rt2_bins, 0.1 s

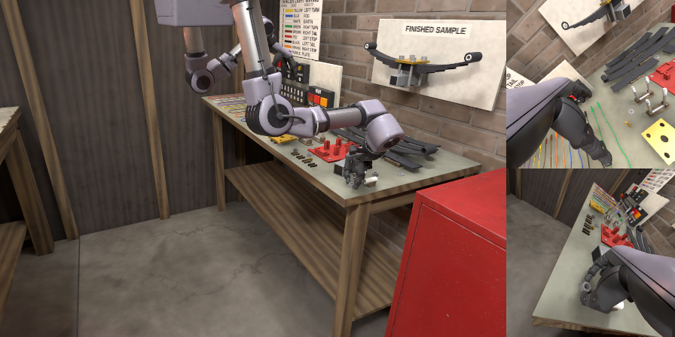R 391 -257 876, -1 0 -100, 25 97 0, 12, tips 15 28 124, 22 65 125, 5 45 62, -12 43 56, -28 41 51. L 440 298 1115, 0 0 -100, -100 0 0, 96, tips 15 12 123, 26 -105 124, 5 -106 125, -16 -106 122, -40 -102 103. Base. Camera -275 -989 1353, 37 83 -41, 91 -41 -1

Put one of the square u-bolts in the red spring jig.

0 135 129 136 128 128 116 224 128 128 128 128 128 128 128 128 130 128 127 130 128 127 129 128 128 128 128 128 128 0 128 128 128 128 128 128 128 128 128 128 128 128 128 128 128 128 128 128
